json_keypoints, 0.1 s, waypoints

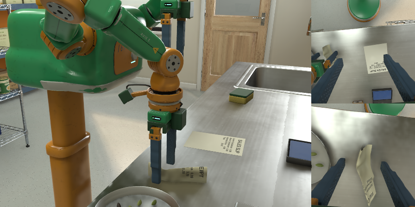R 323 -200 28, 0 1 -100, -1 100 1, 70. L 276 -37 225, 0 0 -100, 0 100 0, 80. Camera 542 -748 374, -38 87 -33, 91 40 1
{"right": {"points": [322.3, -201.6, 148.0, 323.0, -245.0, 27.4, 322.1, -155.2, 28.6]}, "left": {"points": [276.4, -37.1, 345.1, 276.1, 13.1, 225.2, 276.3, -86.9, 225.0]}}

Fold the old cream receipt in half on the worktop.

{"right": {"points": [347.4, -194.5, 145.1, 350.1, -237.8, 24.5, 344.7, -147.7, 25.8]}, "left": {"points": [277.0, -36.2, 344.9, 276.8, 13.8, 225.0, 277.0, -86.2, 224.9]}}
